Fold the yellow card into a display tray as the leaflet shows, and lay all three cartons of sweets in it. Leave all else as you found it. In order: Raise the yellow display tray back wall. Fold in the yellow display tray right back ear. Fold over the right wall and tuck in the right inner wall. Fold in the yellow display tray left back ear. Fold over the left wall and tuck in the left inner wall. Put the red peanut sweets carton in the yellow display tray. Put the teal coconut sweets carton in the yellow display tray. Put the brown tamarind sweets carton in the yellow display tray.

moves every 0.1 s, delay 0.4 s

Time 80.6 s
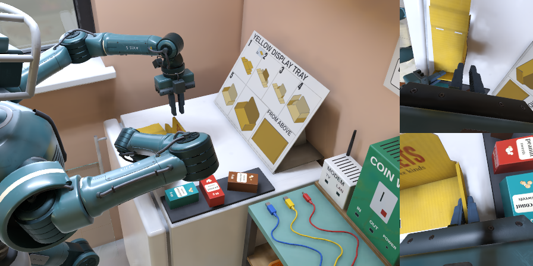C539 R486719473551582526545500411012e501641406 L488690510508599488592497539014e411647535

R503478502502518507500 L500503513503518493500
R504479503503517508500 L499504510504518494500
R505478504503517507500 L499504508504519494500
R507477505502518507500 L498505507504518493500
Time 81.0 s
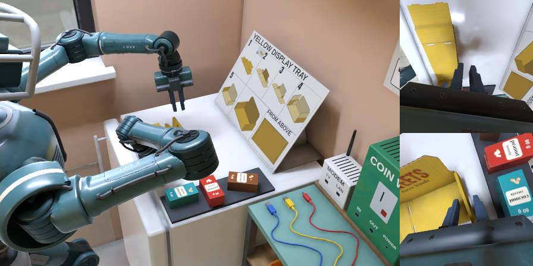C539 R487713473549585519528505404030e501639405 L488691516514598490598487513014e408648538

R507476506502518507500 L497506506503518493500e487502508
R508477507502517508500 L497507506503518494500e488502507
R508480508503517507500 L498506506504518494500e490506506
R508482510503517507500 L498508505504518493500e488510507
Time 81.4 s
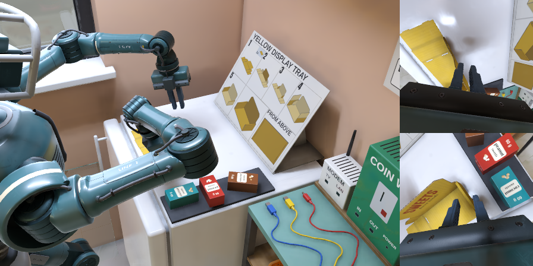C539 R489704474543590510502510401030e500637404 L487693521521597491596478486014e404650541

R507486511502517507500 L497508506503518493500e487510507
R506489512502518507500 L497507505503518493500e489508506
R505495513502518507500 L497508505504518494500
R504497515503517507500 L497507505504518494500
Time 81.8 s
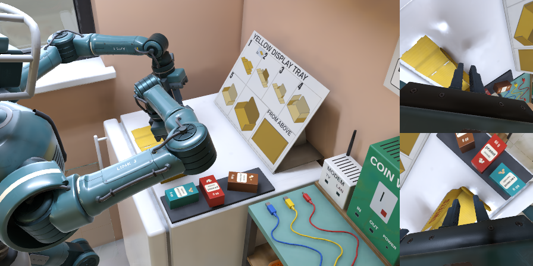C539 R492695476535594503476513404030e499634405 L486696523528595490587470460014e399652544

R504500515503517507500 L497507506503518494500
R504501515503517507500 L497507506503518493500
R503503514502517507500 L497507505504518493500
R503507512502517507500 L497506504504517494500
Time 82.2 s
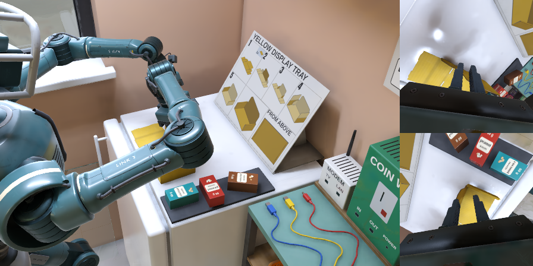C539 R495691481525597499451512414030e498634409 L485699525534593486570465438014e394655547

R502513508503517507500 L498503503502511496500
R502518504503518507500
R501521501503518508500
R500522500502516507500 L500500500
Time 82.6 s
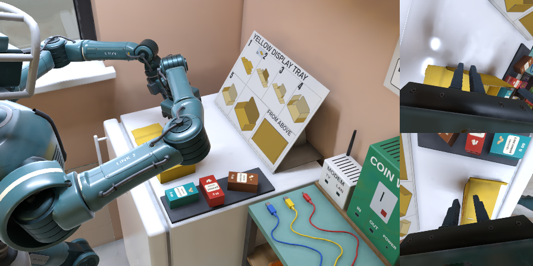C539 R496692487514599497430508429030e497637414 L483702528538591481548463421014e389659549

R500522500501510504500
R500520500
R500512500
R500505500501500500500
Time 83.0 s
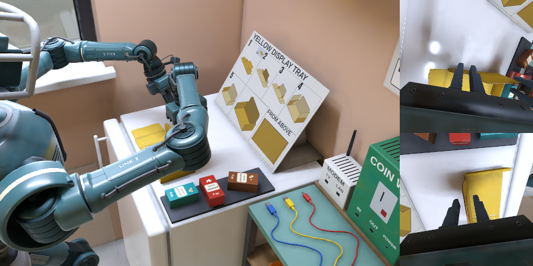C539 R497699489503600499414502449030e498642415 L483703529539590480542463417014e388660549

hold
hold
R499499500500500500470 L501513500500501500486
R499499499 L502525499
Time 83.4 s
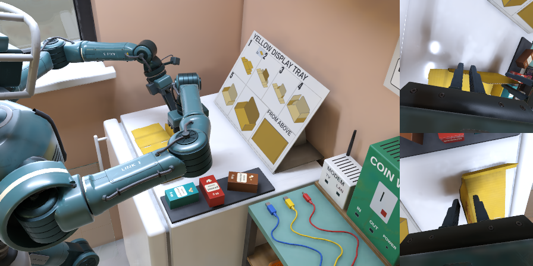C539 R497706489501600499411500455030e499646415 L483703529539590480542463417014e388660549

L502530499500501500500
R500500500 L502526499
L500523498
R500501500 L497519497
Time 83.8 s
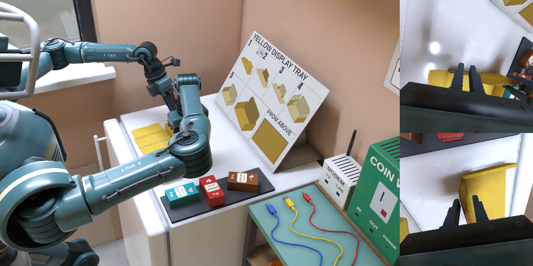C539 R496706489501600500411500455023e499646414 L483706529539590480542463417008e388661549

R500503500 L487511494
R500505500 L477504490
L475500484
R500506501 L481500479
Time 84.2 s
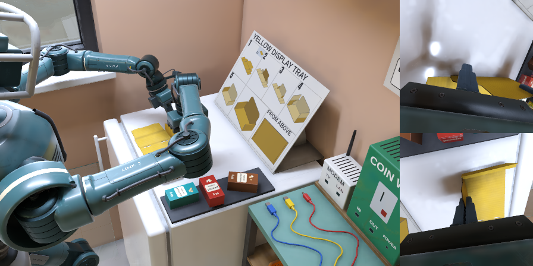C539 R496706488500600500411500455002e499646414 L483716528539590479541463417000e388666549

L491500475
L499500473e507495499
L509500476e517497496
L516500481e521500494
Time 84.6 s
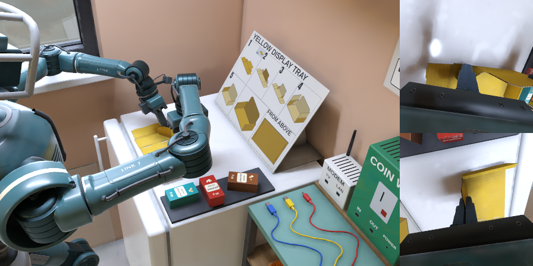C539 R496706488500600500411500455001e499646414 L475718523540590480541463417000e382667551

L518501489
L514501496
L508501500
L502501501
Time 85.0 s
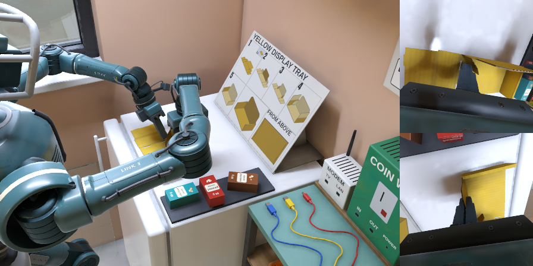C539 R496706488500600500411500455001e499647414 L476718513539590480541463417000e383666550

R499506500500500500500 L490501504
L477501508500500501500
L470501518503501506500
L472502526506502511500
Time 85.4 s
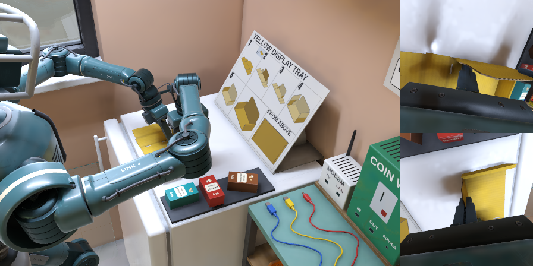C539 R497706489501600500411500455001e499647414 L480718511539590479541463417000e389667548

L475503530507502514500
L476503531508502514500
L475503531508501514500
L474504531508501514500
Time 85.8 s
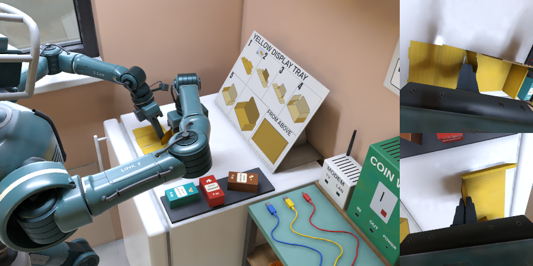C539 R496706489501600500410501456001e499647414 L471718516534592482542467415000e383666550

L475504532508502515500
L477503530507502514500
L486502519505501509500
L494501508
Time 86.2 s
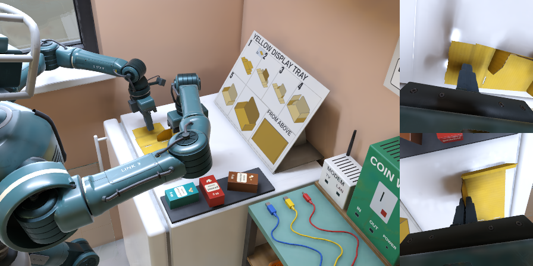C539 R496706489501600500410501456001e499647414 L460720528515599492545486412000e381663551

hold
hold
R500503499501499501500 L503505500500501500500
R500501498503499502500 L504509500
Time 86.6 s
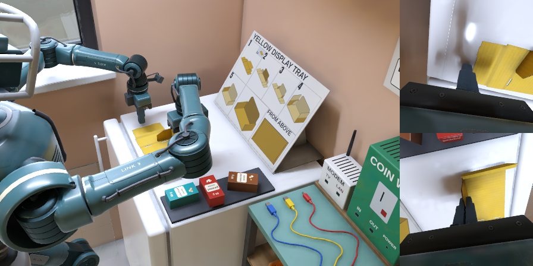C539 R496706489501600500410501456001e499647414 L453720538500600500544500410000e380660552

R500501498 L503510499500501500500
R500501498502500501500 L503507498
R500501499 L505504492e505497499
Re500497499 L508503486e509498498
R501503501500500500500 L508502486
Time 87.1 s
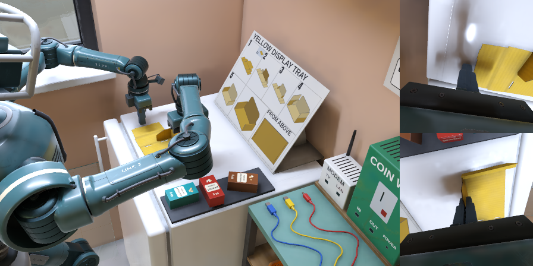C539 R497706488500600501411500455001e499647413 L453722538499600500543500410000e381661551

R500504501499500499500 L504499491
R498504503498500499500 L502495494
R497505503 L501491495498500499500
R497506503 L502489495495500498500
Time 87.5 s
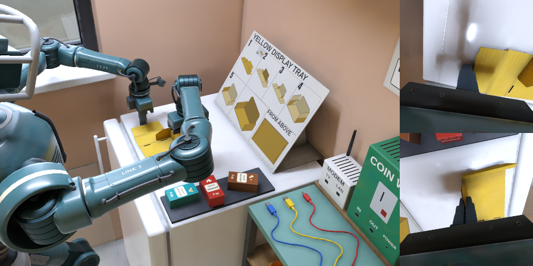C539 R496706488499600503411500455001e500647412 L455723536500600501543501410000e383661551

R497506502499500500500 L503489495492501496500
L504492493487501494500
L505495492484500492500
L505500491482500491500
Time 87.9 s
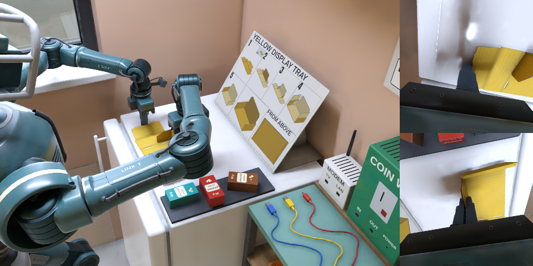C539 R497706488501600501411501455001e499646413 L455721534499600500543501410000e384660551

L506505490482500491500
L506509489483500492500
L506509489486500493500
L504503492492500496500
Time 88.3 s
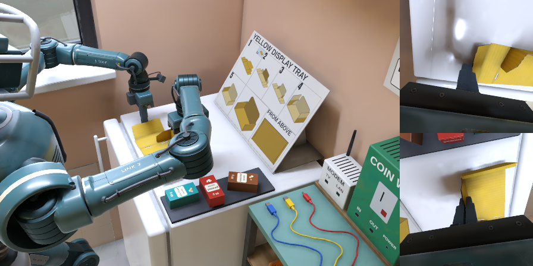C539 R497706488500600501411501455001e499646413 L456718532507599485543484411000e379661552

L502496495
L502491495498500499500
R499505501 L503489493
L505488491497501499500
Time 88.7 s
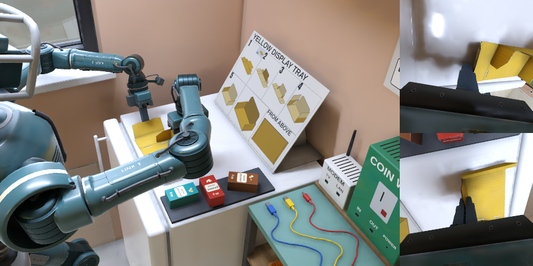C539 R497706488500600501411501455001e499646413 L459720528518591463539459418000e375667552

L507487488496501498500
L508488486495500498500
L506490488
L504494492498500499500
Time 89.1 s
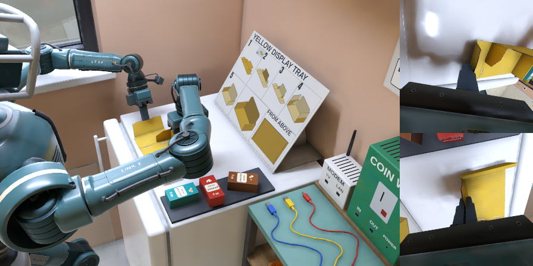C539 R497706488500600501411501455001e499646413 L459717526519590460539456419000e375667552

hold
hold
hold
hold
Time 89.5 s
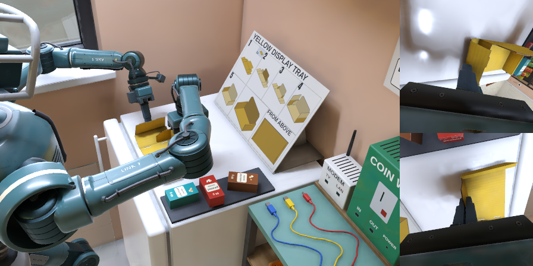C539 R497706488500600501411501455001e499646413 L462712522521587456538451422000e376666552

L500502500500500501532
hold
hold
hold
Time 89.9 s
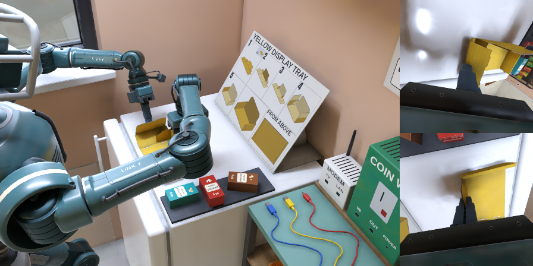C539 R497706488500600501411501454001e499646413 L462711521522587455537450422000e376666552

hold
L500501499500501500500
L502501495499501499500
L506502487497500499500
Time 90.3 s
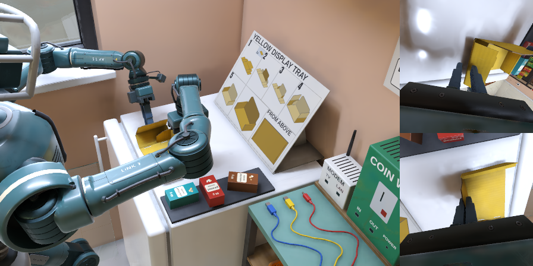C539 R497706488500600501411501454001e499646413 L462711521521587455538450422023e377666552

L508503482499500500500e511498498
L509502481505500503500
L509500481511501506500
L508500481515501508500
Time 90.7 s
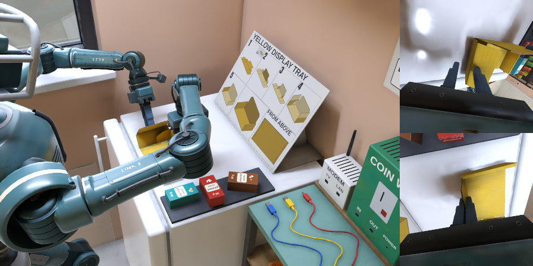C539 R497706488500600501411501454001e499646413 L463711520522586454537449422032e377666552

L506500485515500506500
L503503492514498502500
L502504499512498499500
L501504500510498498500
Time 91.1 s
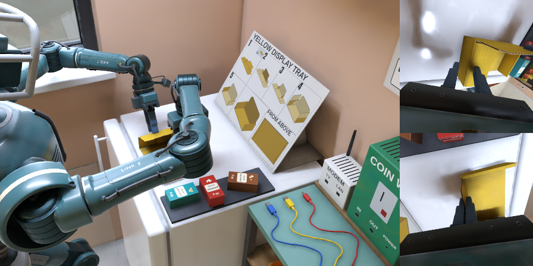C539 R496706488500600501411501454001e499646413 L466711512518591462539458418031e383664551

L501505501512498497500
L500508502516498495500
L498510502518498493500
L497510502517499491500
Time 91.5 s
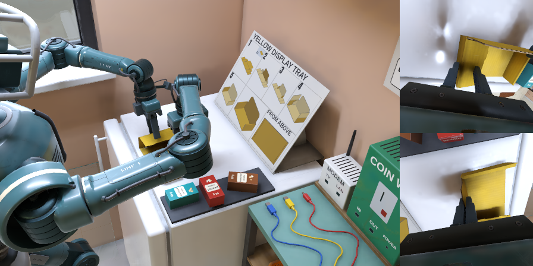C539 R496706488500600501411501454001e499646414 L467712509516597480541475412032e390660549

L495511503516499489500
L495511503514499487500
L495510503512499485500
L495508502510500483500
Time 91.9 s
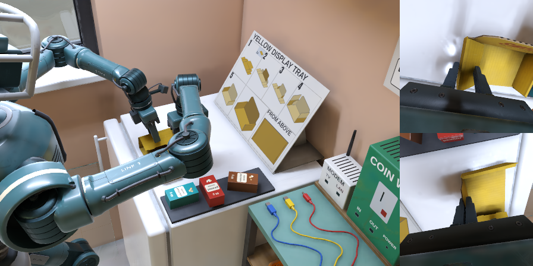C539 R496706488500600501411501455001e499646414 L467715509524597503543492410032e391657548

L496505501507500486500
L498503501503500492500
L501501501501500498500
hold
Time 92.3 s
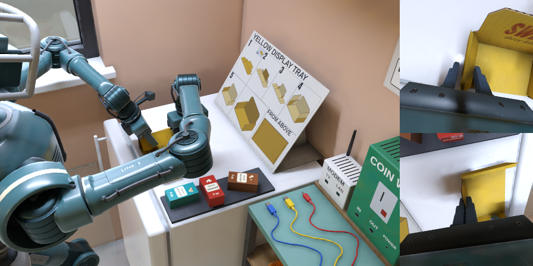C539 R496706488500600501411501455001e499646414 L465719510543588521543500410032e389659549

hold
R501504500500501501514 L500500501500500500476
R501502501501501502513 L500500502
R499500502502501503500
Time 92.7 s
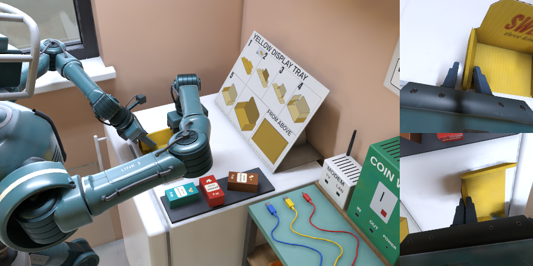C539 R496706488500600501411501455001e499646414 L464720510552582525543500410032e385662550

R495497505502500504500
R489498517502500504500
R484499531503500503500
R481500539503500503500
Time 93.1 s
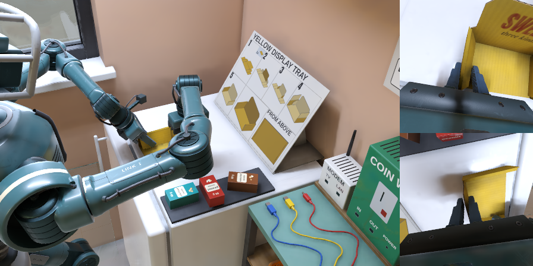C539 R496707489498600502411499455014e499646413 L464720511552582525543500410020e385662550

R481500540503500504500
R481501540503501504500
R482502537503501503500
R485508529
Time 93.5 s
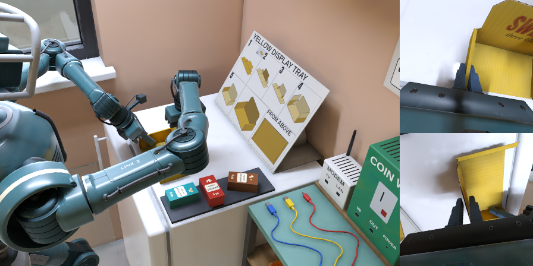C539 R492706497493600505411496455014e497648418 L464720511552582525543500410007e385662550

R489514520
R494516510
R498515503
R500515500501500499500
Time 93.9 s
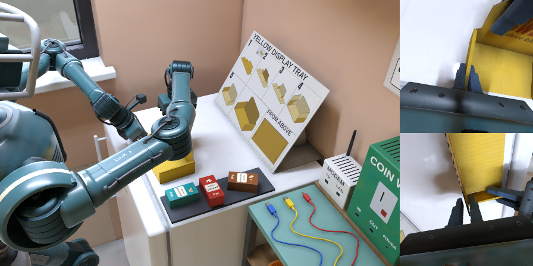C539 R484706513488599509410493456014e488651432 L464720510552582525543500410007e385662550

R500517500501500497500
R500518500502501493500
R500518499503501490500
R500518499503501493500
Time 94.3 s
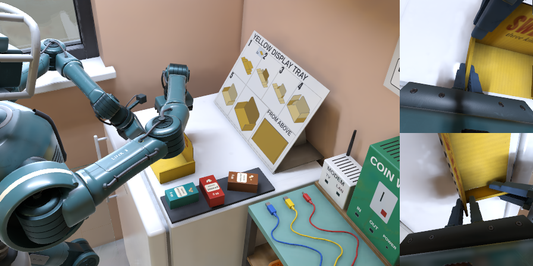C539 R482712517488599509410494456015e484654437 L464720510552582525543500410007e385662550

hold
hold
R500519499498500499500
R500517499498500499540 L501501500500500500528
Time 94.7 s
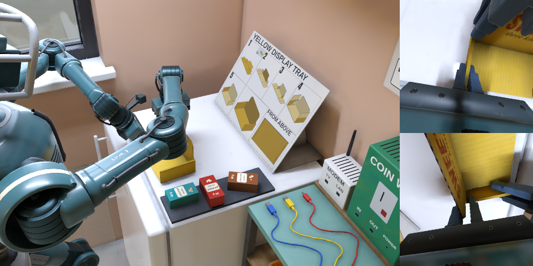C539 R482711517498599515410504457014e486652435 L464720510552582525543500410007e385662550

R501505500498500499540 L501499500
R499490500498500499540 L500495500
R498475500499500499540 L496479498
R500463499500499499540 L492464497500500501500
R500463498499492499540 L491460504498500506500
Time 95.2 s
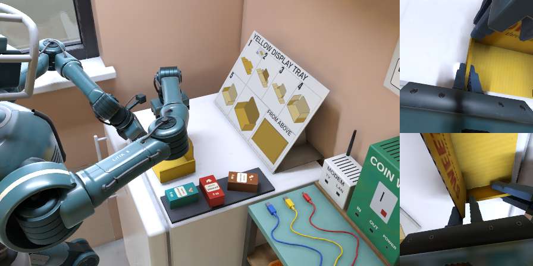C539 R482711517499599516410506457017e487652434 L464720510552582525543500410009e385662550

R501467498498486499540 L490466515495500511500
R504474493498482498540 L487474529493500513500
R508482484499481498532 L483479538493500514500
R514491475499481499500 L481483543493500514500
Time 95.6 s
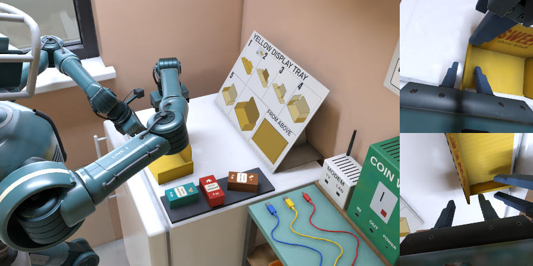C539 R482703517499599515410506457055e486647434 L463712510552582525543500410035e384658551

R518496468498482499500 L481483544493500514500
R519499465498482499500 L482484545494500514500e484492501
R518499464498481498500 L484484542494500513500e491492500
R518500464498481499500 L490490527496500508500e498493499
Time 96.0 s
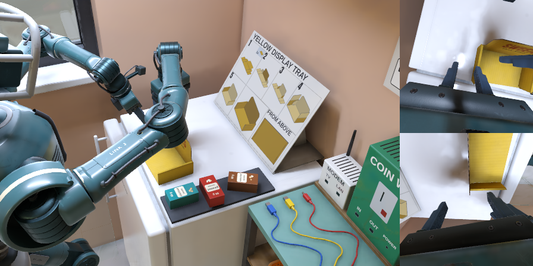C539 R483692514498599512423507437091e486642433 L457700520537591518543500410035e375650552

R518500464498482499500 Le499499500
R519501465498482499500
R520501465498482498500
R519501465498482499500
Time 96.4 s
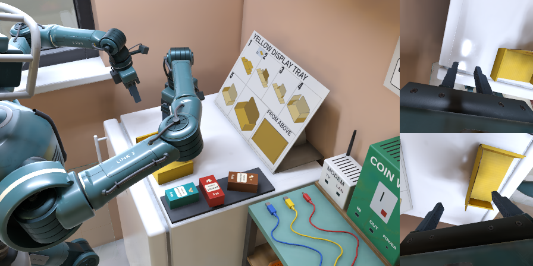C539 R491690500497599510442506419105e495641420 L450693538518598508543500410035e368647553

R517501465499481499500 L500500500
R516503466499481499500
R516507468498482498500
R515511470498482498500e504502475
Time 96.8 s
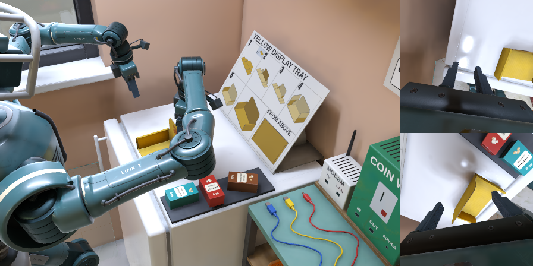C539 R500690484498600506469505405105e502642404 L449692541516599507543500410035e368647553

R514515472498481499500
R514519474498481499500
R513523476498482499500
R512526478498482498500
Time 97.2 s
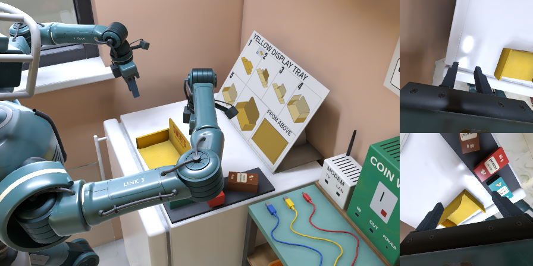C539 R505692472498600505492504400105e504644394 L449692541516598507543500410035e368647553

R510525481498483498500
R506517488499489499500
hold
hold
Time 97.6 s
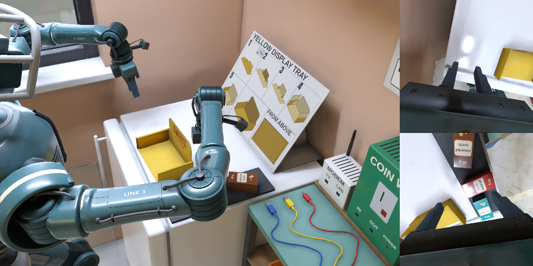C539 R511699461499600502519502402105e505647385 L449692541516598507543500410035e368647553

hold
hold
R499509496e500499495 Le501495500
R498518493
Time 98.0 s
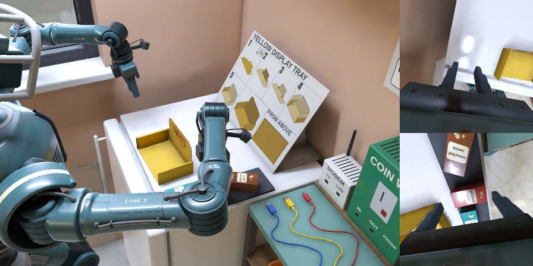C539 R514706456501600500535500406105e506650380 L449692541516598507543500410035e368647553

R499523493
R499523497
R500517500
R500511500
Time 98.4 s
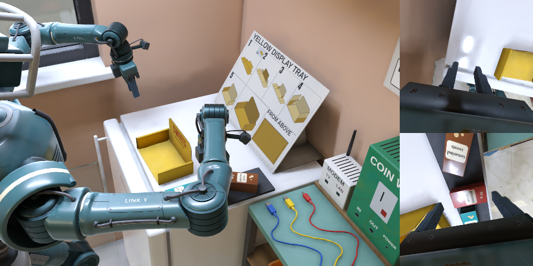C539 R513708455500600500535500406105e506650380 L449692541516598507543500410035e368647553

R501505500
hold
hold
hold
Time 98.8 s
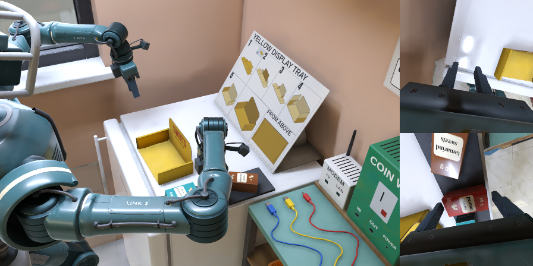C539 R513717454501600500535500406105e506653379 L449692541516598507543500410035e368646553

R500500500500500500496
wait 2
R500500500500500500496
hold
R500500500500500500496
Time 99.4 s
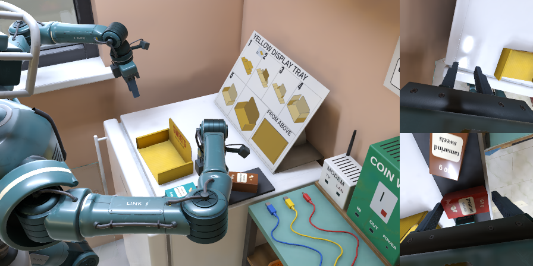C539 R513717454501600500535500406104e506654379 L449692541516598507543500410035e368646553

hold
R500500500500500500496
hold
R500500500500500500496
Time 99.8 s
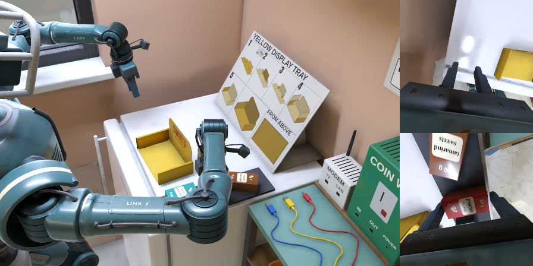C539 R513717454501600500535500406097e506654379 L449692541516598507543500410035e368646553

hold
R500500500500500500496
hold
R500500500500500500496
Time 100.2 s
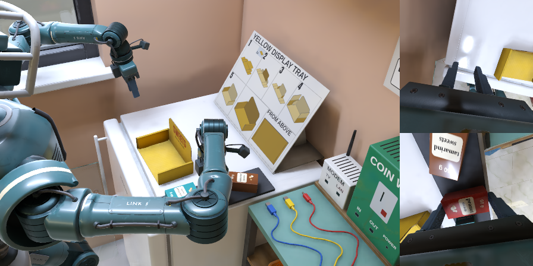C539 R513718454501600500535500406089e506654379 L449692541516598507543500410035e368646553

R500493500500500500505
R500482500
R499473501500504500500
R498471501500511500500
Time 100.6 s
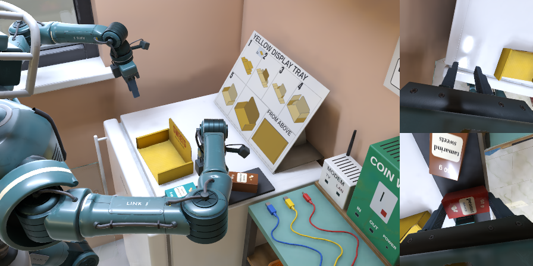C539 R513717454501600500535500406084e506654379 L449692541516598507543500410035e368646553

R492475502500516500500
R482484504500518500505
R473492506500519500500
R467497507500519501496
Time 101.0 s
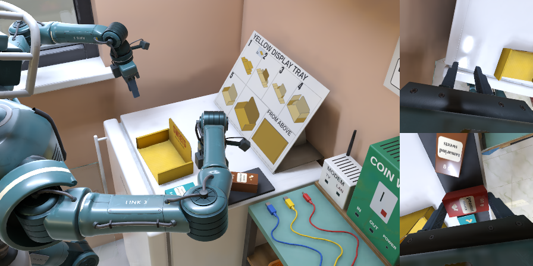C539 R513710454501600500531500405085e506652379 L449692541516598507543500410035e368646553

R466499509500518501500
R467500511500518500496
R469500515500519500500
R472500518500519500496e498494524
